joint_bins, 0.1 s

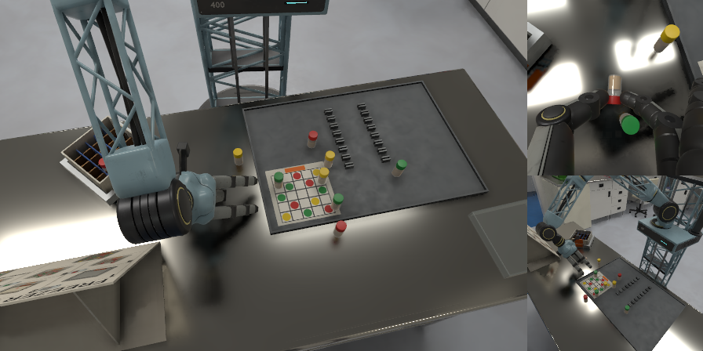R joints 27 56 29 87 -22 79 -74, 651 -96 898, -56 7 -83, 12 99 0, 14, tips 0 -21 175, 30 111 168, 0 17 177, -30 117 163. Torso joints 530. Camera 1022 30 1583, -51 2 -86, 4 100 0

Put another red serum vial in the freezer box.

128 128 128 128 128 128 128 0 128 129 128 128 127 128 128 127 128 128 126 129 128
